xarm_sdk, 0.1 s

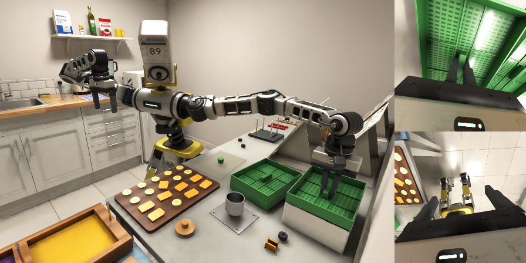R 281 -111 261, 0 0 -100, 0 -100 0, 110. L 151 752 104, 0 0 -100, -18 -98 0, 14. Base. Camera 809 716 486, -78 -51 -35, -55 83 0
right.set_servo_cartesian([280.9, -110.8, 261.3, -180.0, 0.0, 0.0])
right.set_gripper_position(850)
left.set_servo_cartesian([151.2, 752.4, 104.2, -180.0, 0.1, -10.5])
left.set_gripper_position(105)
base.move(0.0, 0.0, 0.0)

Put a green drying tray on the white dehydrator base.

right.set_servo_cartesian([280.9, -111.0, 261.2, -180.0, 0.0, 0.0])
left.set_servo_cartesian([151.2, 752.4, 103.2, -179.9, 0.1, -10.5])
left.set_gripper_position(0)
